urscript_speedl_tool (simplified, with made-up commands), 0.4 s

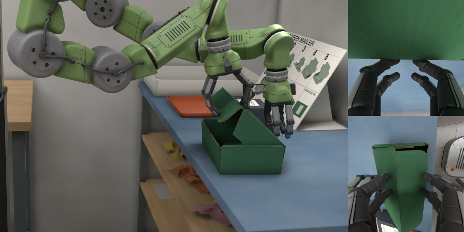R 164 373 1454, 25 97 4, -96 25 -13, 60, tips 18 -38 147, 18 38 146, -18 38 147, -18 -38 147. L 315 462 1539, 14 99 2, -13 0 99, 24, tips 19 20 147, 18 -20 147, -18 -20 147, -18 20 146. Base. Camera 531, 1 27 96, 100 -5 0

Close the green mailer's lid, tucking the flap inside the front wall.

right: speedl(in_tool([0.001, -0.015, 0.059, 0.24, 0.00, 0.00]), a=5)
right: rq_move(134)
right: set_thumb([0.000, 0.000, 0.000])
right: set_index([0.000, 0.000, 0.000])
right: set_middle([0.000, 0.003, 0.000])
right: set_ring([0.000, 0.000, 0.000])
left: speedl(in_tool([0.000, 0.000, 0.000, 0.00, 0.00, 0.00]), a=5)
left: rq_move(206)
left: set_thumb([0.000, 0.000, 0.000])
left: set_index([0.000, 0.000, -0.003])
left: set_middle([0.000, 0.000, 0.000])
left: set_ring([0.000, 0.000, 0.000])
set_base([0.000, 0.000, 0.000])
